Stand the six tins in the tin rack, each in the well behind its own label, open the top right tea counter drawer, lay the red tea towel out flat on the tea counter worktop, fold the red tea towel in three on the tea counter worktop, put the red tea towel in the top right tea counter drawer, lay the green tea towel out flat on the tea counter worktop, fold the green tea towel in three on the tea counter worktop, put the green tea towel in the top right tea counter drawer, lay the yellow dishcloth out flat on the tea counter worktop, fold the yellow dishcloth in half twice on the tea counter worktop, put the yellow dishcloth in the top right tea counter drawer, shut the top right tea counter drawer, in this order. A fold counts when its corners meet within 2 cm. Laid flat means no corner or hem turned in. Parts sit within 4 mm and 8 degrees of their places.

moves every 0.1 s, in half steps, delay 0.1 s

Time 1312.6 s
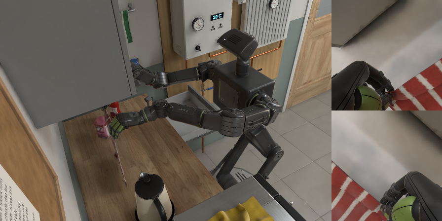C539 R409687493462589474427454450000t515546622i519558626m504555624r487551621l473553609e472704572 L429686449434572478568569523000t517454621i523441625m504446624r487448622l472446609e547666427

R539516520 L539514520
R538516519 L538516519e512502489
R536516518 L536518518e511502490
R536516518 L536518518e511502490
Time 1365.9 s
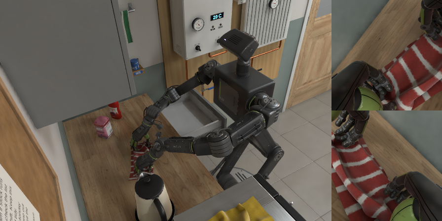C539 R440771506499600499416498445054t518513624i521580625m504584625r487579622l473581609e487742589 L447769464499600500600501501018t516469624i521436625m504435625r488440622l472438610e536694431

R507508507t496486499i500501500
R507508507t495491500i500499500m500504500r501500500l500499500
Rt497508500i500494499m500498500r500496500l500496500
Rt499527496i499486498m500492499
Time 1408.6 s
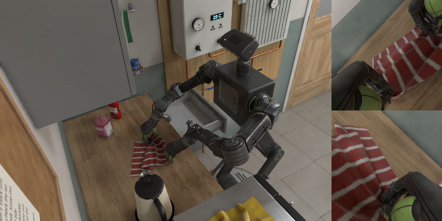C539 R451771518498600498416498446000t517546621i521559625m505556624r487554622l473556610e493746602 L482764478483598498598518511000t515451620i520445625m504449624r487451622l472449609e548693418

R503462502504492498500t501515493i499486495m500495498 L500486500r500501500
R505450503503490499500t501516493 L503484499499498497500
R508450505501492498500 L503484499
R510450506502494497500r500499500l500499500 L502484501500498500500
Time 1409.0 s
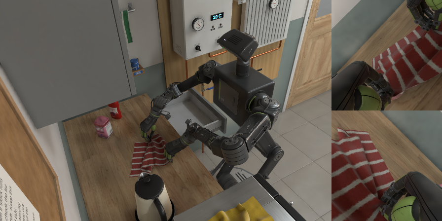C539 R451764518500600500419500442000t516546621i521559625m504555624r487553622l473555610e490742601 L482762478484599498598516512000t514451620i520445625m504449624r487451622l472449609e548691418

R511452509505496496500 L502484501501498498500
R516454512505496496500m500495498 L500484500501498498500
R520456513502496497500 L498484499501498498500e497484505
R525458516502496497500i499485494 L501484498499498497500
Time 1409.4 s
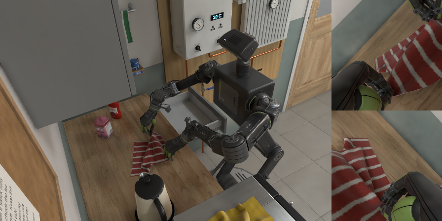C539 R454754520503600503421504439000t516546622i521559625m504555624r487552622l473554610e487738601 L481759478485599498598515514000t514451620i520445625m504449624r487452622l472449609e548688419

R525464516502498497500t502516492 L503486499
R515480510502498497500 L502492501500498500500
hold
Ri499485495
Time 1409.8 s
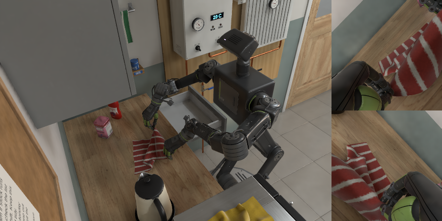C539 R458748523505600504422506438000t516546622i521559625m504554624r487552622l473554610e486736601 L481757478486599498598514515000t514451620i520445625m504449624r487452622l472449609e548687419

R503498499 L503498499
hold
Rt501517492r500499500l500499500
Ri498485494
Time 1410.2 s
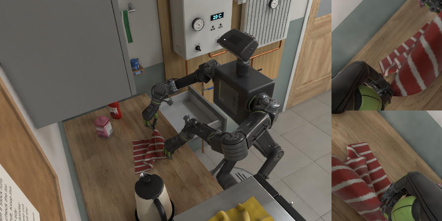C539 R458748523505600504422507438000t516546622i522558626m504554624r487551622l473553610e486736601 L481757478486599498598514515000t514451620i520445625m504449624r487452622l472449609e548687419

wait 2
Rt502517492
R503500499
R503514499504500498500 L504504500
R503528499505500496500 L507508500499500497500
R499532497503500495500 L509510501
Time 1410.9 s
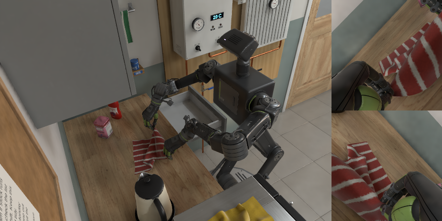C539 R458751523506600506422509438000t516546622i521559626m504554624r487551622l473553610e487737601 L482758478487599498598513515000t514451620i520445625m504449624r487452622l472449609e548687419

R494528494 L507508500501498498500
R486526492 L506508499501498498500
R480524487 L504508498499500497500
R475522487 L503510499499500497500
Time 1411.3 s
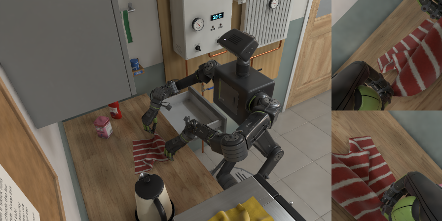C539 R455757522508599507422511438000t516546622i521559626m504554624r487551622l473553610e488739600 L482760478489599498598512516000t514451620i520445625m504449624r487452622l472449609e547688419

R475522487499502502500 L503510499501498498500
R478522486498502503500 L501508498501498498500
R478522486498500503500 L501508498
R478520486498500503500 L499508497501500498500
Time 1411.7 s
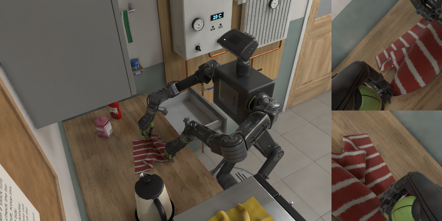C539 R450763519507600506422509438000t516546622i521559626m504554624r487551622l473553610e488740598 L482763477491600498598510517000t514451620i520445625m504449624r487452622l472449609e547690419

R478520486498500503500 L499508497
R478518486497500505500 L498508496499498497500
R478516486497500505500 L498508496
R476516485497500505500 L495508497
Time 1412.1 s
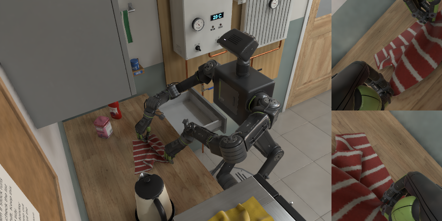C539 R444767516505600504422506438000t516546622i521559626m504554624r487551622l473553610e488742596 L482765477492600498598508518000t514451620i520445625m504449624r487452622l472449609e546691420

R478512486497500505500 L496508495501500498500
R487506490t501509496i500490496m500499499r500503500l499503500 L498504496
Rt500495501i500498499m500504501r500508500l499508500
Rt499486502i500503499m500508501r500508500l498510500
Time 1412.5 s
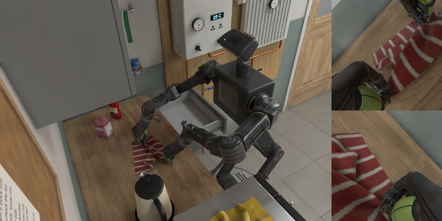C539 R440770513503600503422504438000t516546622i521559626m504555624r487553622l472555610e488742594 L481767476493600499598507518000t514451620i520445625m504449624r487452622l472449609e546692420

Rt499485503i500504500m500507501r500508500l500508500
Rr500505500
Rt500496501i500502500
hold
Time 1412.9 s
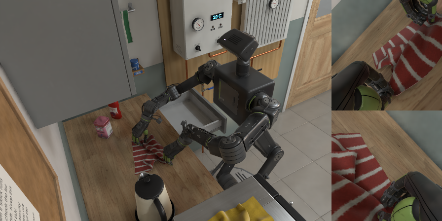C539 R440770513503600502422504438016t515531625i521562626m504562625r487562622l472564610e488742594 L481767476493600499598507518000t514451620i520445625m504449624r487452622l472449609e546692420

Rt500494500i500506500m500506500r500507500l500507500
R500498500t500491500i500509500m500510500r500510500l501509500
R498496499t500495500i500505500m500506500r500506500l500506500
R499486497t500495500i500505500m500505500r500505500l500505499
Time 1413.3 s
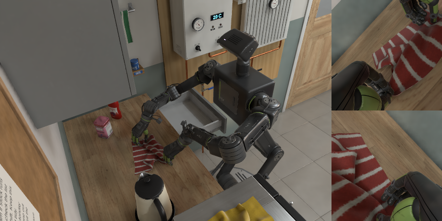C539 R440770513503600502422504438030t515525625i521569625m504570625r487570622l473572610e488742594 L481766476493600499598507518000t514451620i520445625m504449624r487452622l472449609e546692420

R501476498
R503462499t500497500l500503500
R503454502t500499500i500500501m501500500r501500500l500500501
R511450505i500499500m500499500r500499500l500499500
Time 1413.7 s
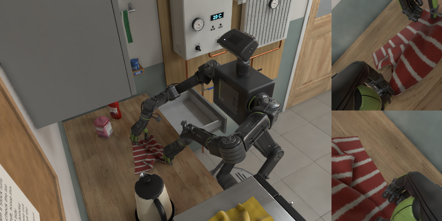C539 R440764513503600502422503438037t515521625i521573625m504573625r487573622l473576609e486740593 L481766476493600499598507518000t514451620i520445625m504449624r487452622l472449609e546692420

R520452510i500499500
R531468515499500502500
R537484516498500503500
R541494518498500503500
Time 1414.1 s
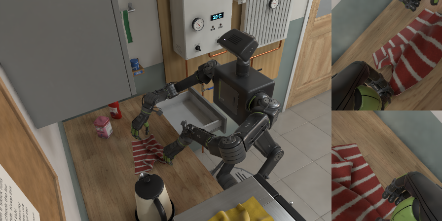C539 R444756515501600502422502438036t515521625i521572626m504572625r487572622l473574609e486739596 L481766476493600499598507518000t514451620i520445625m504449624r487452622l472449609e546692420

R539494520496500502500
R538494519496500502500
R535494515498500503500
R522496509
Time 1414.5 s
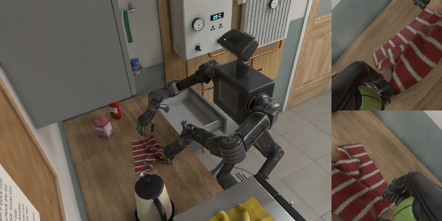C539 R452756519499600499422499438036t515521625i521572626m504572625r487572622l473574609e489740602 L481766476493600499598507518000t514451620i520445625m504449624r487452622l472449609e546692420

hold
hold
hold
R512510503t500501500
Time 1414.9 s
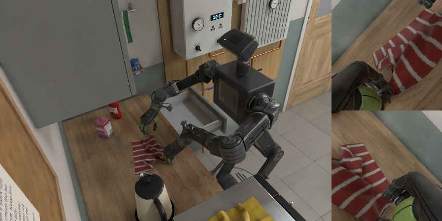C539 R453755520498600499422498438036t515521625i521572626m504572625r487572622l473574609e489740602 L481767476493600499598507518000t514451620i520445625m504449624r487452622l472449609e546692420

R520520506500502500500
R522526507500504500500
R520526506t500501500i500499500m500499500r500499500l500499500e511508516
R513526506499502502500 Le499496502
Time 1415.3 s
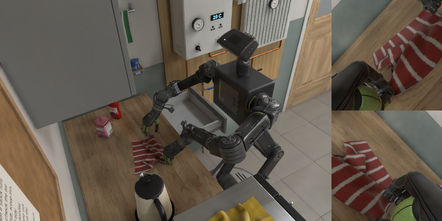C539 R457760521498600499421498439035t515522625i521572626m504572625r487572622l473574609e492742605 L481766476493600499598507518000t514451620i520445625m504449624r487452622l472449609e546692420

R508526503499502502500
R504528500500502500500
R503528499
R503530499
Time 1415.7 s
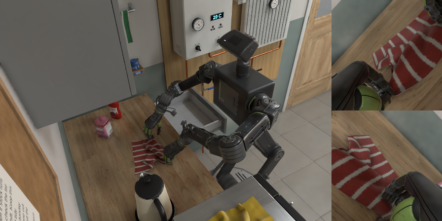C539 R458766521498600499420498440034t515522625i521571626m504571625r487571622l473573609e494745607 L481766476493600499598507518000t514451620i520445625m504449624r487452622l472449609e546691420

R503528499
R503518499
hold
Rm500501501
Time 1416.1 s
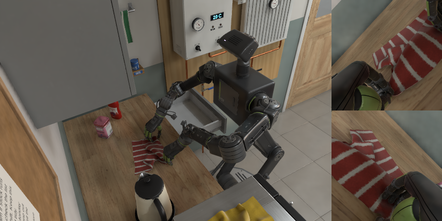C539 R458771521498600498420497440033t515522625i521570625m504570625r487571622l473573609e496746607 L481766476493600499598507518000t514451620i520445625m504449624r487452622l472449609e546691420

Ri500501500
Rm500502501
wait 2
Ri500501500
Rt500502500i501500500r500495500l500495500
R500504500t501508498i500497499m500499500r500494500l500494500
Rt500505500i500496500m500496501r500497500l500497500
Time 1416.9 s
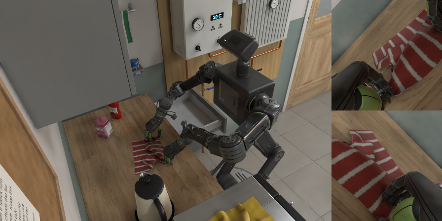C539 R458771521497600498420497440030t515525624i521570625m504570624r487567622l473569609e496746607 L481766476493600499598507518000t514451620i520445625m504449624r487452622l472449609e546691420

R499502497t500507499i500497500m500500501r500498500l500498500
R499502497t501514497i500493499m500498500r500498500l500498500
Rt502524492i499487497m500494499r500496500l500496500
R501502498i499488497m500494499
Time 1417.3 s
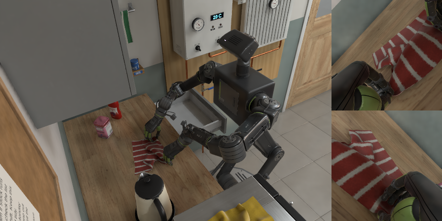C539 R457771521497600498420497440007t516541621i521562624m504565624r487564622l473566609e495746607 L481767476493600499598507518000t514451620i520445625m504449624r487452622l472449609e546691420

R499502497t501512495i500491497m500495499r500497500l500496500
R499502497t501509496m500496499r500497500l500497500
R498502499i500492498m500496500r500497500l500497500
R498502499t501509496
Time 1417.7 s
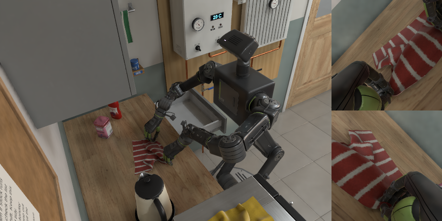C539 R456771520498600498420497440000t517546619i521559623m504560623r487560621l473562609e495746606 L481766476493600499598507518000t514451620i520445625m504449624r487452622l472449609e546691420

R499502497t501510496i499491498m500497500r500498500l500498500
R499504497t501511495i499491497m500497499r500498500l500498500
R498504499t501512495i499490497l500498500
R498502499m500498500r500499500
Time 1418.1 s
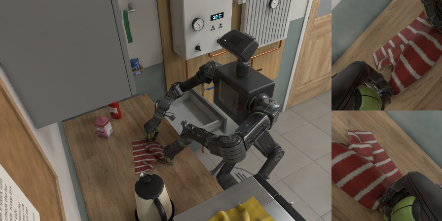C539 R456771519498600498420497440000t517545620i520558624m504557623r488557621l473560609e495746605 L481766476493600499598507518000t514451620i520445625m504449624r487452622l472449609e546691420

Rl500499500
Rt501513495m500498500r500499501l500499500
R502504501i500489496l500498500
Rt501514494m500497499
Ri500488496r500499500
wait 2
Rt501514494l500499500
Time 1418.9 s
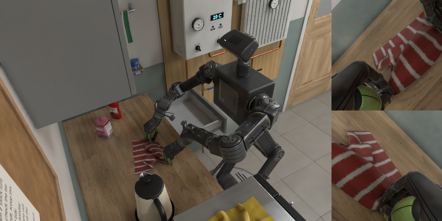C539 R455771519498600498420497440000t517546621i521558625m504556623r488554622l473557609e495746605 L481766476493600499598507518000t514451620i520445625m504449624r487452622l472449609e546691420

hold
R502494501 L498490499499498502500
R503482502500498500500t501515493i499487495m501497499 L495480497
R503472499 L493474496500498504500
R503466499r500499500 L494472494
R503464499499498502500 L494472494500498504500
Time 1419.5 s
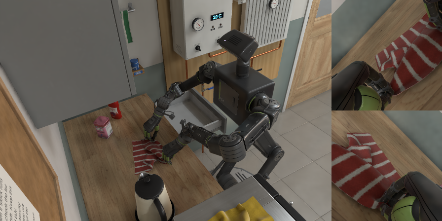C539 R455767519498600498420497440000t517546621i520559625m504556623r488554622l473556609e493745605 L479763475491600498598509519000t514451620i520445625m504449624r487452622l472449609e547689420

R502466501498496503500 L494474494500498504500e503480499
R500468500498496503500 L494474494500498504500e503480499
R498468499498498503500 L492472495500498504500e503484499
R498468499498498503500 L492474495500498504500e504490498
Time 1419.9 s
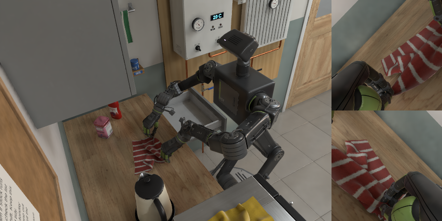C539 R455760519496600497422495438000t517546621i520559625m504556623r488553622l473556609e492742605 L477757474488599498597512520000t514451620i520445625m504449624r487452622l472449609e547685420

R498468499496496502500 L494474494498498503500
R498476499 L496480495499498502500
R500488500499500502500
hold
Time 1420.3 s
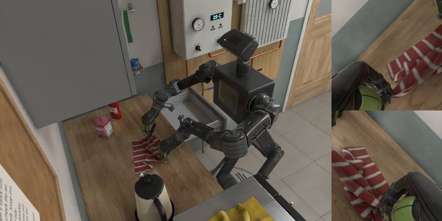C539 R454755519494600495423492437000t517546621i520559625m504556623r488553622l473556609e490741605 L475753473487599497597514522000t514451620i520445625m504449623r487452622l472449609e548684420

hold
hold
R496476495498500503500 L497472493499498506500
R486452492495502508500 L490448489498496511500
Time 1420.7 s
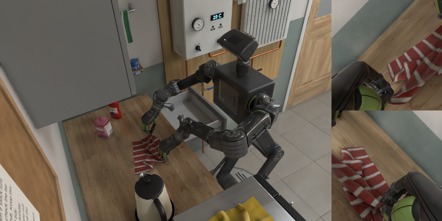C539 R453754519493600494423491437000t517546621i520559625m504556623r488553622l473556609e490740604 L475751473485599497596515522000t514451620i520445625m504449623r487452622l472449609e548683419

R481440488494504510500 L486436484497496512500
R481440488493504507500 L486438484497496512500e509472501
R481442488493504507500 L486438484497494512500
R481442488494504510500 L485438486495494511500
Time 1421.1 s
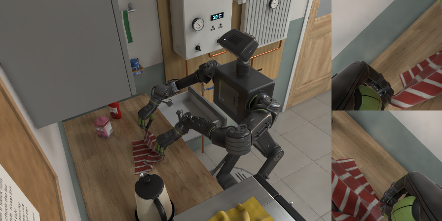C539 R448741516487599489422483440000t517546621i520559625m504556623r488553622l473556609e486737600 L471738469476597494594524525000t514451620i520445625m504449623r487452622l472449609e551677419

R481442488494504510500 L482438487495496511500
R480442487495504508500 L482438487497496512500
R480444487493504507500 L482440484497496512500e507478504
R480444487493502507500 L481440486497496512500e506474506
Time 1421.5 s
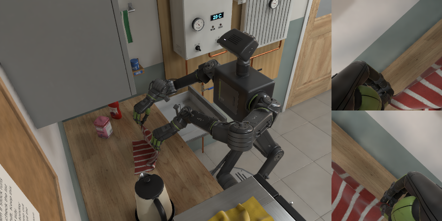C539 R443729513480597485422475443000t517546621i520559625m504556623r488553622l473556609e482732595 L466725466468594490590533527000t514451620i520445625m504449623r487452622l472449609e553673419

R479442489496500507500 L480440487497498512500e506478506
R479442489496500507500 L479440489495498511500
R479444489496500507500 L480442487496500510500
R479442489496500507500 L478438486496500510500t504487494i499515494l500501500
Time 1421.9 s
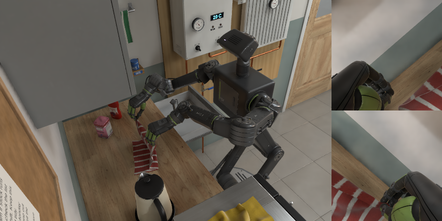C539 R438718510475595482423470444000t517546621i520559625m504556623r488553622l473556609e478727591 L461712463461591487587541527000t514450620i520445625m504450623r487452622l472449609e554668420

R478444486497500505500 L478440486499500509500m500503499
R510512504501500498500 L510514504501500498500i500515494
Lr500498500l500498500
Lt503487494i500516494
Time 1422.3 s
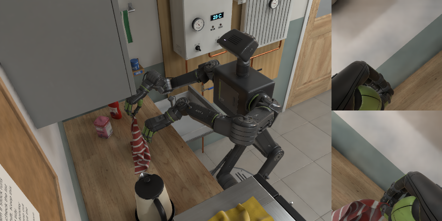C539 R437717510475595482423470444000t517546621i520559625m504556623r488553622l473556609e478726590 L460712463461591487587541527000t515450620i522446626m504450624r487451622l472449609e554669420

Rl499499500 Lr500498500
Lt503486493
Lm501504498
hold
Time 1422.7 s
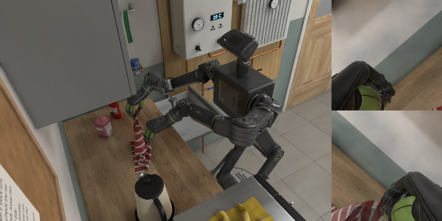C539 R437716510475595482423469444000t517546621i520559625m504556623r488553622l472555609e478726590 L460711463460591487587542528000t515450620i523447626m504450624r487449622l472448609e554669420

hold
hold
hold
hold
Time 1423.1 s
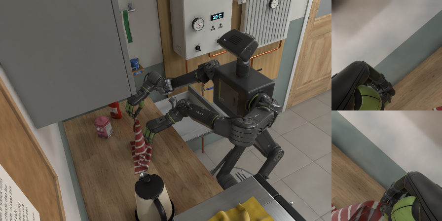C539 R437716510475595482423469444000t517546621i520559625m504556623r488553622l472555609e478726590 L460711463460591487587542528000t515450620i523447626m504450624r487449622l472448609e554669420

hold
hold
hold
hold
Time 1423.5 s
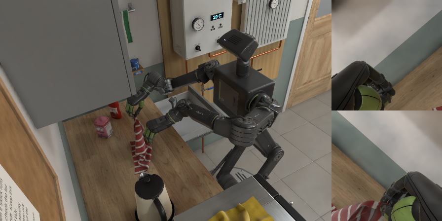C539 R437716510475595482423469444000t517546621i520559625m504556623r488553622l472555609e478726590 L460711463460591487587542528000t515450620i523447626m504450624r487449622l472448609e554669420

hold
hold
hold
hold
